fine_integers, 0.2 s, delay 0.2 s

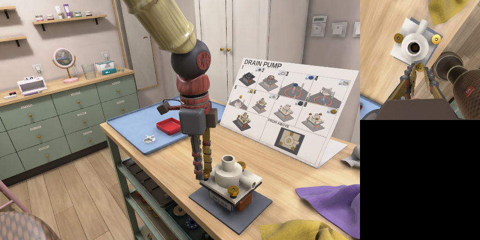R 528 -18 100, 1 0 -100, -85 -53 -1, 23. Camera 209 -385 466, 54 73 -42, 77 -63 -11
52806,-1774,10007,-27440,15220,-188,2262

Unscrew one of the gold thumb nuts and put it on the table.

52227,-2621,9952,-31434,83,-125,1661
